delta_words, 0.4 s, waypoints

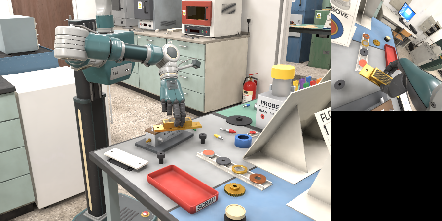R 30 403 1011, 0 100 1, 16 1 -99, 28, tips 15 26 124, 24 69 125, 6 69 125, -10 42 56, -22 42 51. Base. Camera 524, -1 34 94, 100 2 0

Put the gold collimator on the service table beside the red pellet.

R right 19 down 24 near 39 cw 26 close 15t504534486i498482494m499482493r500499501l501499501 B500500500
